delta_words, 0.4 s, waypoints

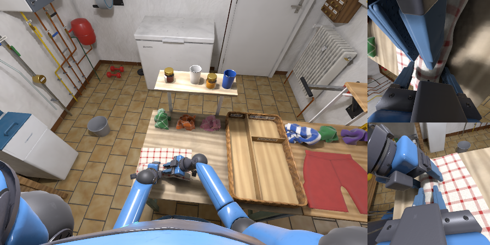R -98 848 302, -76 64 8, 10 0 100, 23. L -150 885 307, 5 88 47, -9 47 -88, 72. Base. Head 6 54. Camera 918, 0 81 58, 100 0 0

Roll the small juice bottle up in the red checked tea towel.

R down 1 tipaway 0 close 1 L down 1 near 1 tipnear 1 close 9 B500500500
